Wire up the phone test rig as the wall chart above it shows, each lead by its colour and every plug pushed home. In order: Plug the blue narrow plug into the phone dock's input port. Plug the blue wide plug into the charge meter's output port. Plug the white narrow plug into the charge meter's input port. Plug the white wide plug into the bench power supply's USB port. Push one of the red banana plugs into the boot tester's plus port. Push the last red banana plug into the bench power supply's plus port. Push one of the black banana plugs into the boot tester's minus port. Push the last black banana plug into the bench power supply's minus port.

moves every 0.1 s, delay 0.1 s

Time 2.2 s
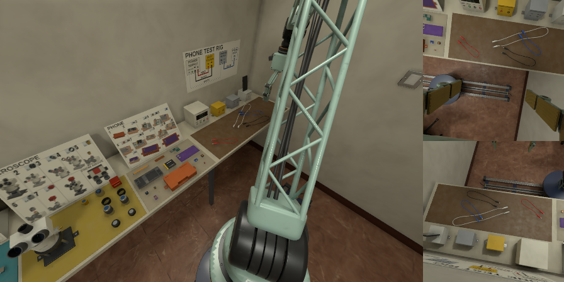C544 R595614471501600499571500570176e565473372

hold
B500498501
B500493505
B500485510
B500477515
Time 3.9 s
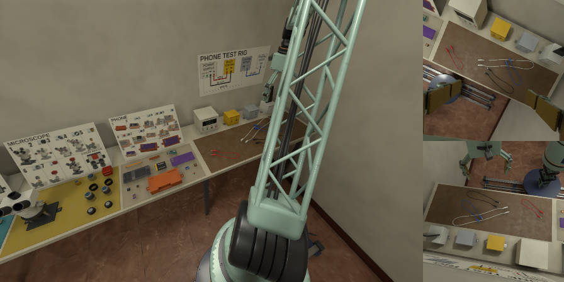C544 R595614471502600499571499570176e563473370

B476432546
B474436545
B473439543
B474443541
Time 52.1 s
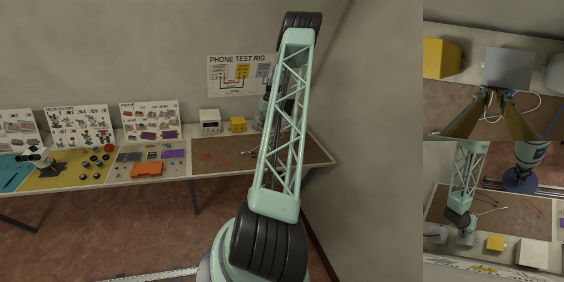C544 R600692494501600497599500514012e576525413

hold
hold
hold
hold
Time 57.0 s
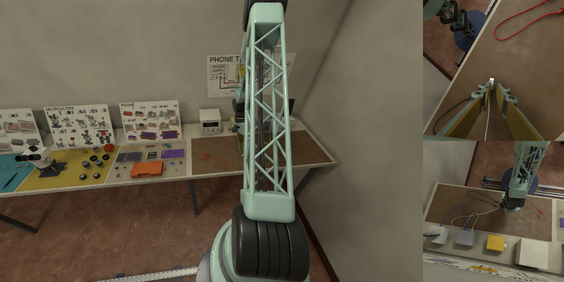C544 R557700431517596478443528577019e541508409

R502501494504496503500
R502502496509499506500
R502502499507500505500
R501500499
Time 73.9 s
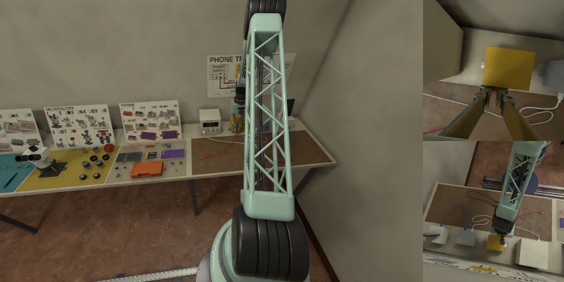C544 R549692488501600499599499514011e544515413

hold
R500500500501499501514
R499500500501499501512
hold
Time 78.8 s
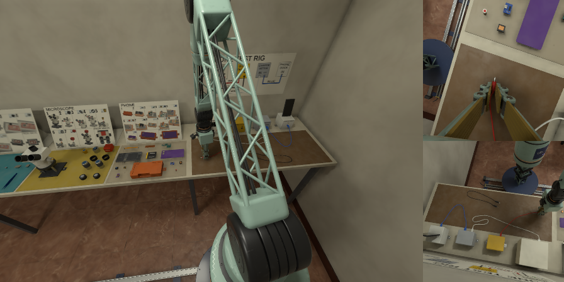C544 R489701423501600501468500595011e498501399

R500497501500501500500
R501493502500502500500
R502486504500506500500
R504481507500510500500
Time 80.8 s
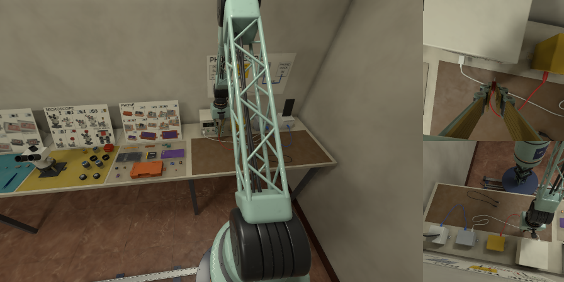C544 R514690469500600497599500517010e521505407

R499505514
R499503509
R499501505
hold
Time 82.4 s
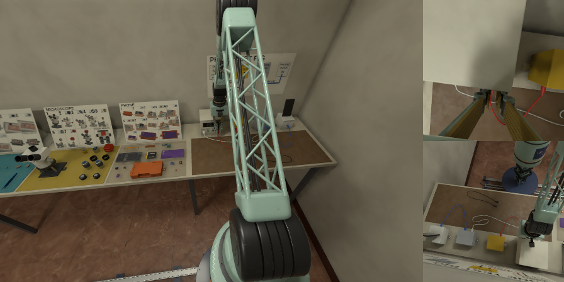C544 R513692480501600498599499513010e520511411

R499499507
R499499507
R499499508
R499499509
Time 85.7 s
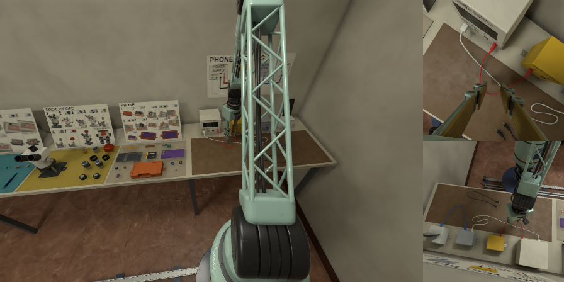C544 R536684458500600500579500562042e537496400

R548503472498470499500
R547504473498470499500
R544505474499472498500
R541507474499474498500
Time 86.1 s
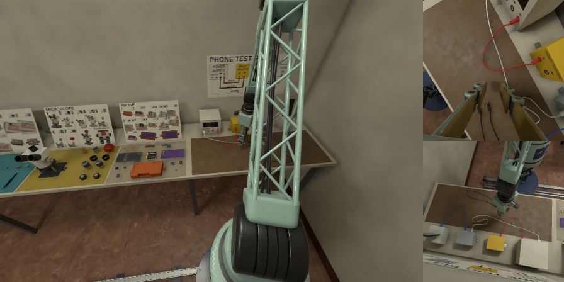C544 R559686445500600500540500592042e555493396

R535510477499477498500
R529515481499481499500
R520515487499487499500
R512511491499492499500
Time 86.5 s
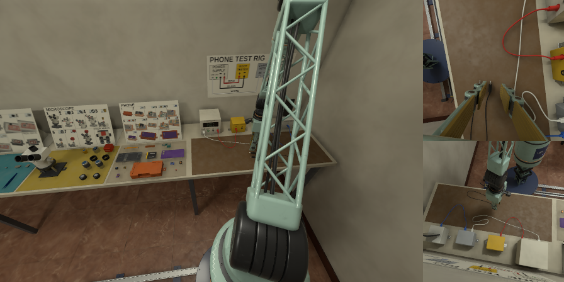C544 R573691436500600501509499600042e566496396

R506506496
hold
R500500500500500499500
hold
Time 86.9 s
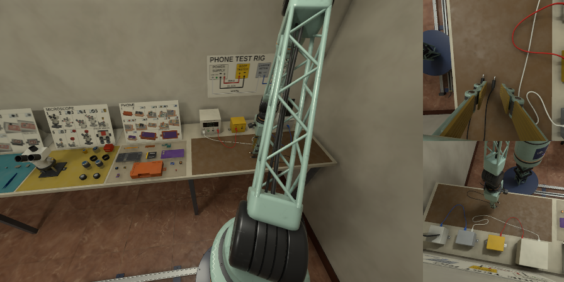C544 R576693434500600500504500600042e567497396

R500500500500500499480
R501504500500501499500
R501508500500502500500
R501513500500503500500
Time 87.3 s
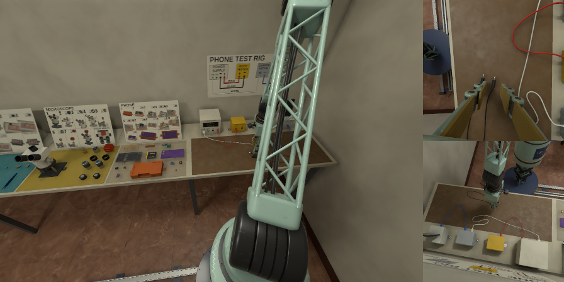C544 R576694434501600500505500600034e567498398

R501516500500503500500
R500515500
R500511499
R500506499
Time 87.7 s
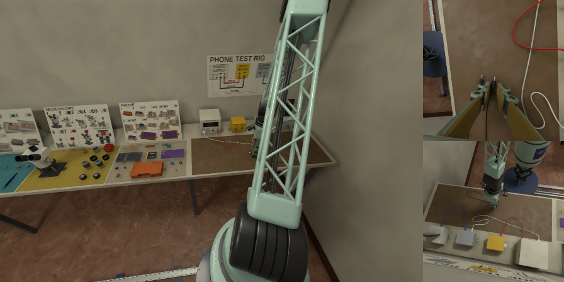C544 R576700434501600500508500600022e568502400

hold
hold
hold
R500500500500500500478
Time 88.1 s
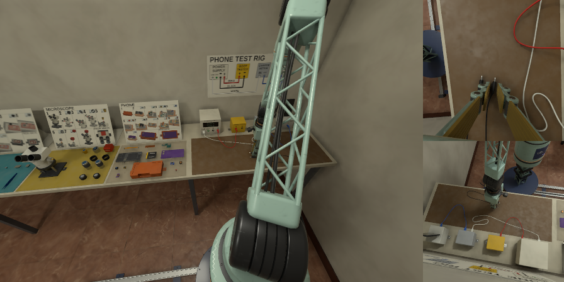C544 R576701434501600500508500600022e568503401

hold
hold
hold
R500499501
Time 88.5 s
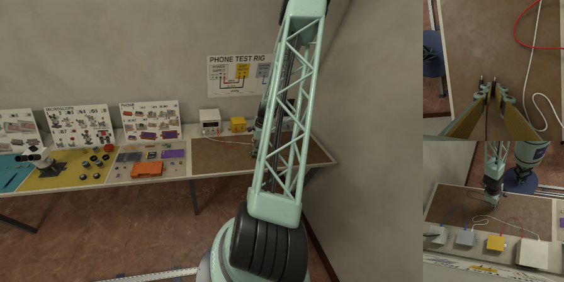C544 R576701434501600500508500600011e568503401

R499495501500501500500
R498489503500503500500
R497481507500507500500
R496476514500514500500
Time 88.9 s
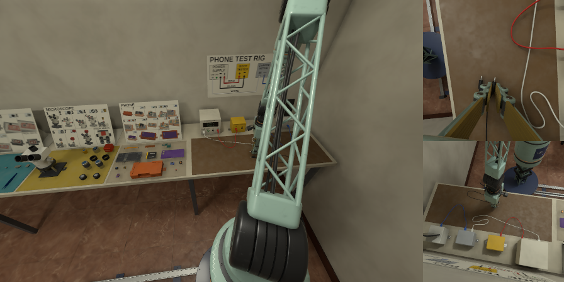C544 R575698435501600500511499599010e567502400

R494475522499522500500
R492480529499529500500
R490487534500534500500
R489494536501536500500
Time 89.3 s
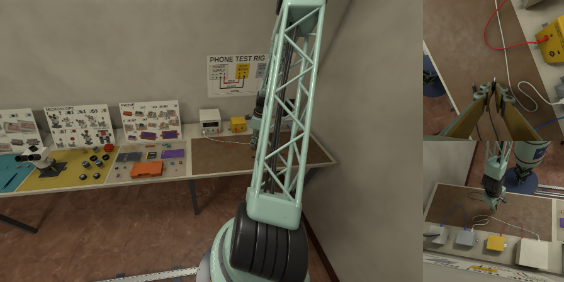C544 R572689445502600499545500589010e563496397

R489499538501537500500
R488501538501537500500
R488502538501537500500
R489502538502535500500
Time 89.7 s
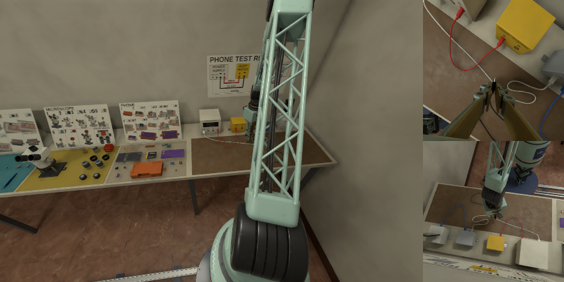C544 R568688461501600497585500552010e558501402

R490503536502528500500
R492506532502521500500
R495508528502512500500
R498508523502505501500
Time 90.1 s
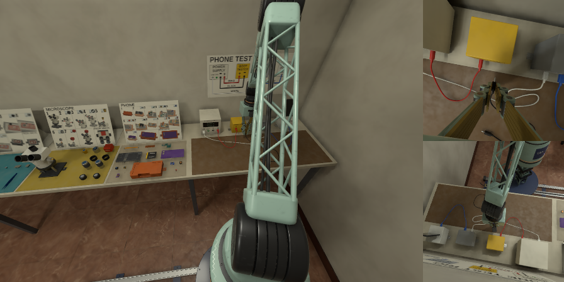C544 R564690476501600497599499516010e554508408

R499506517
R499504510
hold
R499501501
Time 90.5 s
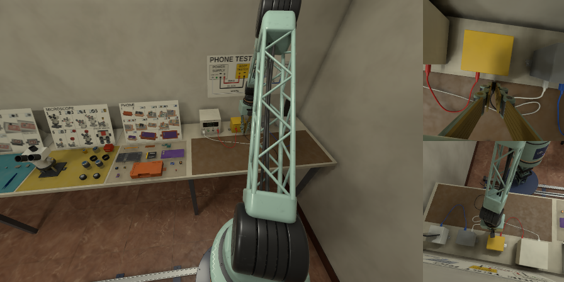C544 R563692483500600498599500514010e554513411

hold
hold
hold
R499501502
R499502504
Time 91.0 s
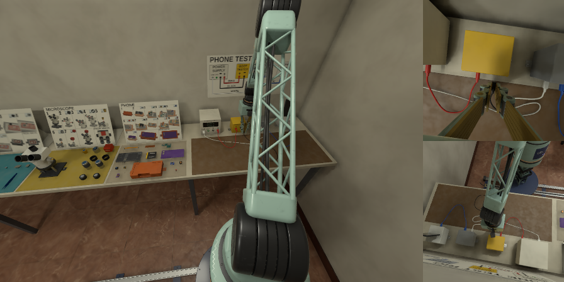C544 R563692483500600499599500514010e554513411

R499502505
R499500505
R499500505
R499500505
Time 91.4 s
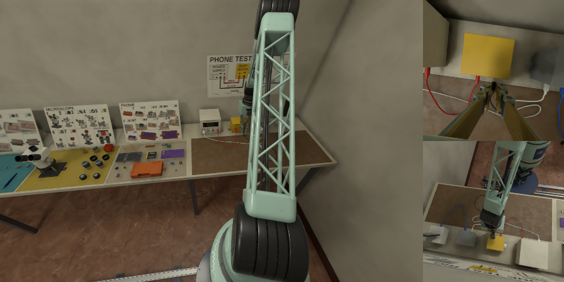C544 R562693485500600498599500514010e553515412

R499500505
R499499505
R500500506501500500500
R499501506
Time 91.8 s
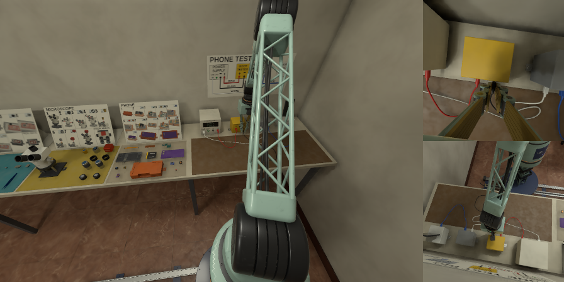C544 R562692487500600498599500514010e553516413

R499501506
R499501506
R499501507
R499502508
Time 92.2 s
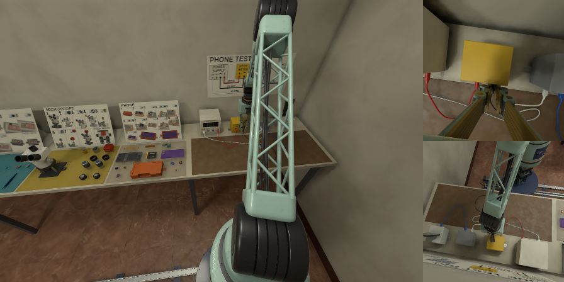C544 R562692488500600498599500514010e552516413

R499502508
R499502507
R500501500501500500500
hold
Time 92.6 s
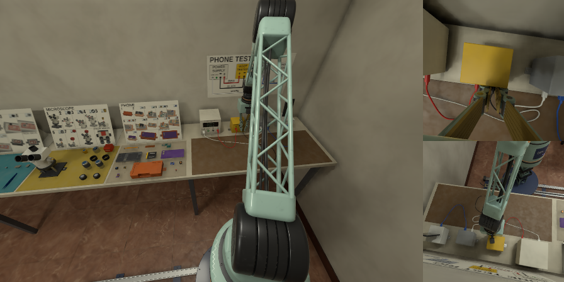C544 R562692490500600497599500514010e552517414

hold
hold
hold
hold
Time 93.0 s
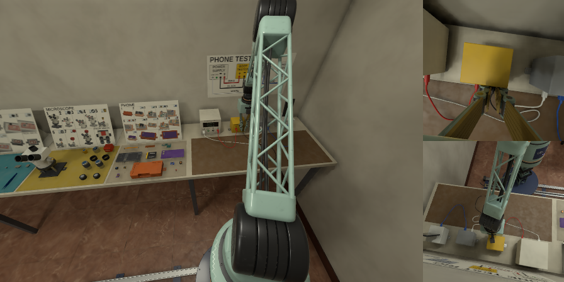C544 R562692489500600498599500514010e552517414

R500501501501500500514
R500501501500500500512
R500501501500500500500
hold
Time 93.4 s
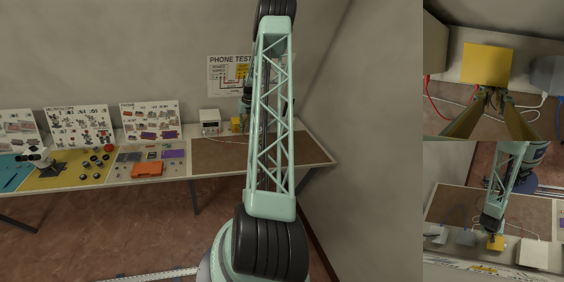C544 R562692489500600499599500514010e552517414

hold
hold
R500500499
R500497497
R500493494
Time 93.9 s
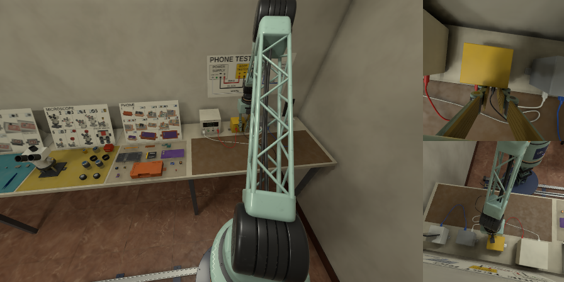C544 R562693489500600499599500514023e552517414

R501486486500498500500
R503483478500496500519
R505483469500490500500
R507488462499484500500
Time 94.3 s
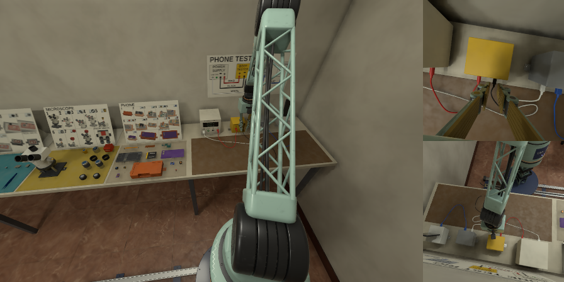C544 R562688484501600499599499517023e553510410

R509494456499476500500
R510498453499469500500
R510502450498465500500
R510503449498464500500
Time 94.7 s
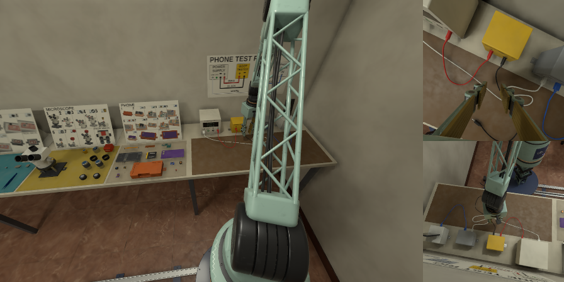C544 R567685463501600501584499554042e557498400

R510503449498463500500
R511502449498463499500
R511506452498465499500
R510510457498469500500
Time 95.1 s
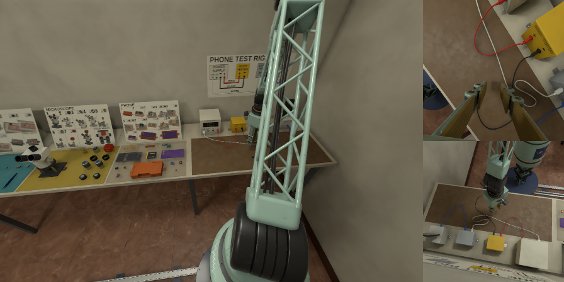C544 R571686441501600502543498590042e562492393

R508515464497476500500
R506517471497482500500
R504514481498488500500
R503509489499493500500
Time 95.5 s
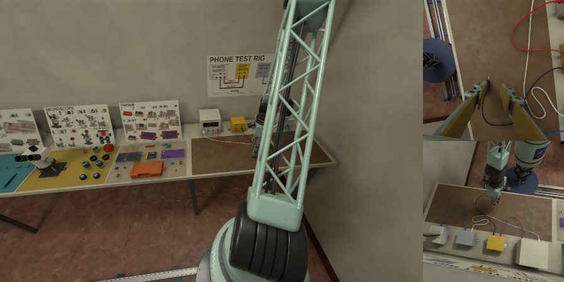C544 R575691428501600501514499599042e567493393

R501504495499497499500
hold
hold
hold
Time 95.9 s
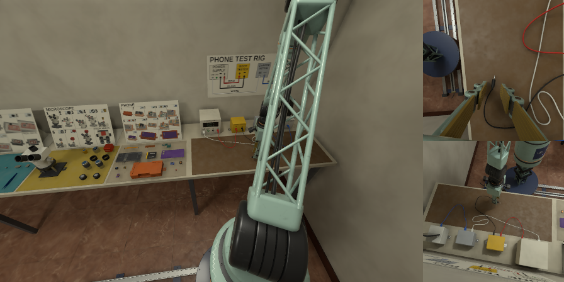C544 R575694425501600501507499600042e568495394

R500504500500501500480
R499508499500502500500
R499513499500503500500
R500515499
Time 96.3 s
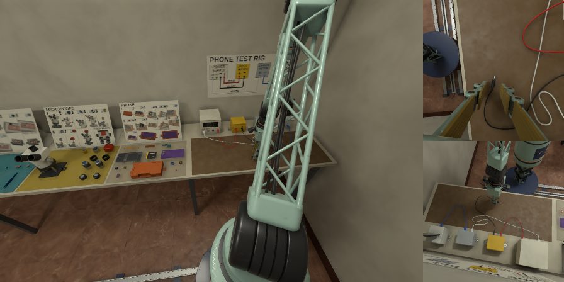C544 R575696425501600500509499600034e568497396

R500513500500501500500
R500509500
R500505500
R500502500
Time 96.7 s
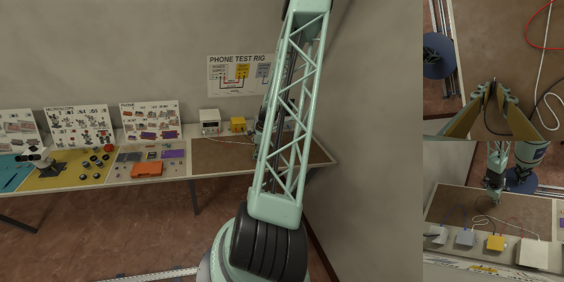C544 R575701424501600500510500599022e569501399

hold
hold
R500500500500500500478
hold
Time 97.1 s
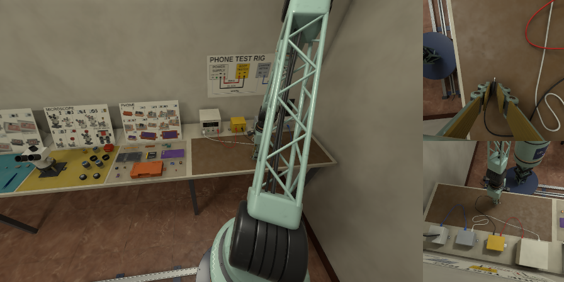C544 R575701424501600500510500599022e569501399

hold
hold
R500499500
R499496500500501500500
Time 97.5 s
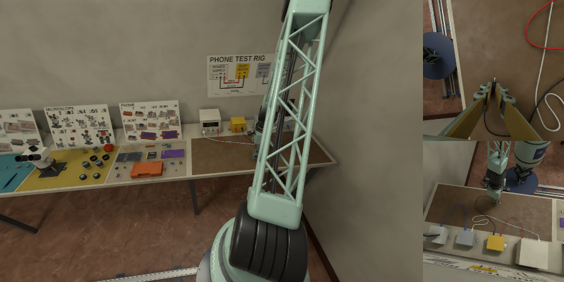C544 R575701424501600500510500599010e569501399

R498492501500502500500
R495487504500504500500
R490482507500507500500
R480479512499512500500
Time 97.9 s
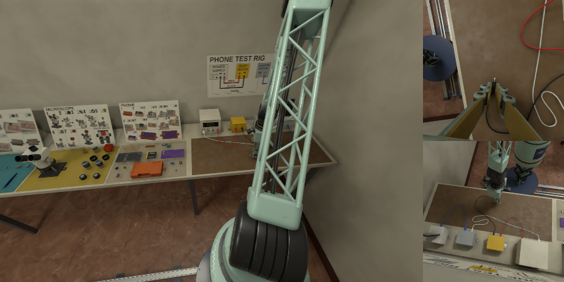C544 R573697425502600501515499599010e567498397

R472478516499516500500
R465483521499519500500
R461487523500521501500
R457492525501523501500
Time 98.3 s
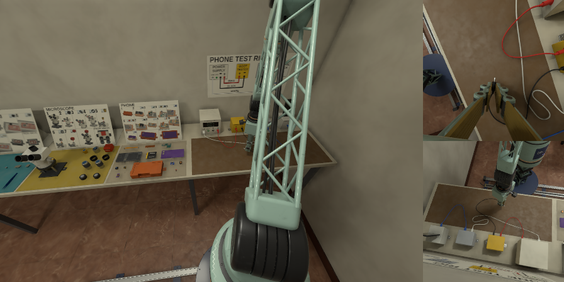C544 R559688434502600499543500590010e553492395

R454494527501525501500
R453497527501525501500
R454500528501524502500
R454502528501524502500
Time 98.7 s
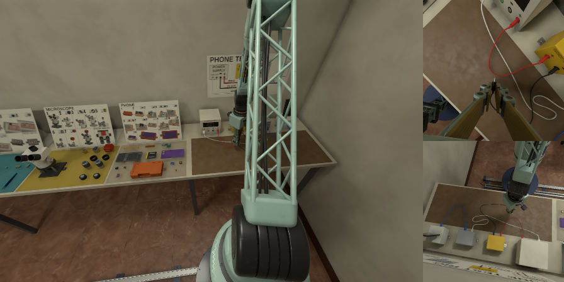C544 R542686444503600498569499572010e541493397

R453502529501524502500
R452503529501524501500
R453505528501524501500
R456505527502523502500
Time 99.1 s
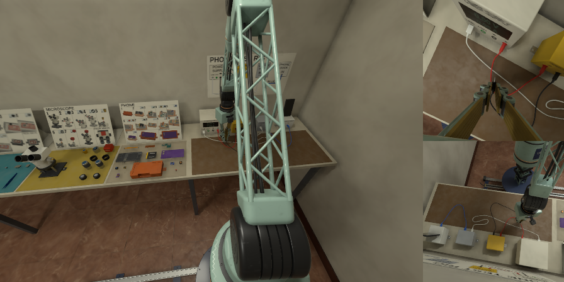C544 R519688457503600497592499539010e523499402

R461504525502521502500
R470504525501516502500
R479506526501511502500
R489507523501506502500
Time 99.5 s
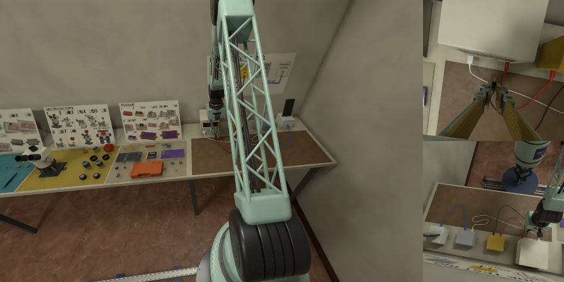C544 R507689467502600497599499517010e516503404

R496507518
R499505513
R500504509
R500502505
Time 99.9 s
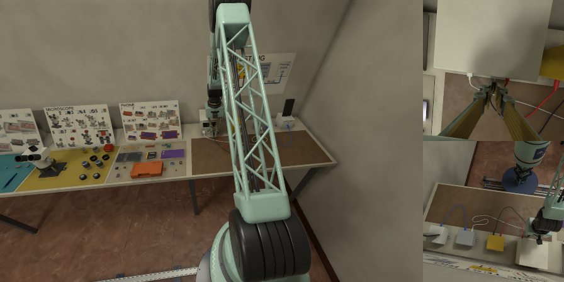C544 R504692474500600498599500513010e514509408

hold
hold
R500500500
R499501502
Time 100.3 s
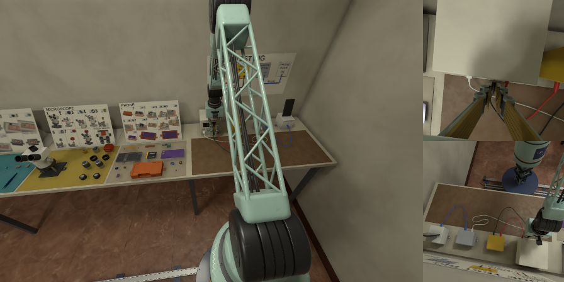C544 R504692475500600499599500514010e515509409

R499501503
R499500504
R499499505
R499499506
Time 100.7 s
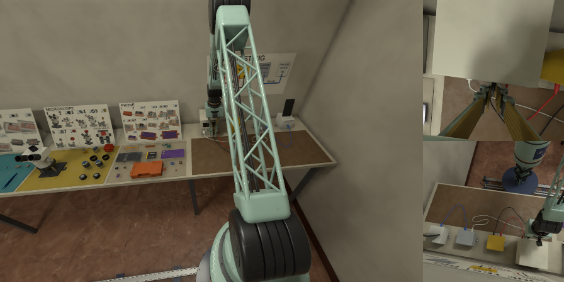C544 R504692476500600498599500514010e514510409

R499500506
R500500505
R500500504501500500500
R500500505
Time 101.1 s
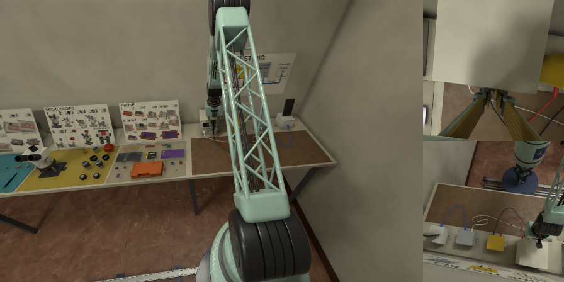C544 R503692478500600498599500514010e514511410

R500500506
R499499507
R499499507
R499499507
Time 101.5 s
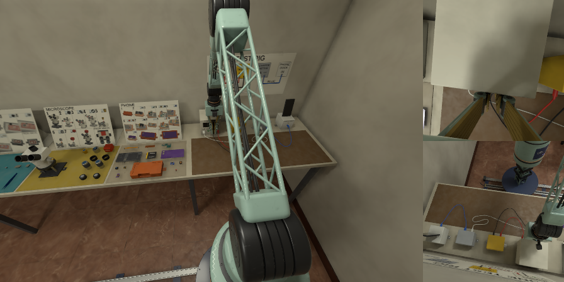C544 R503692480500600498599500514010e514512410

R499500508
R499500509
R498500508
hold
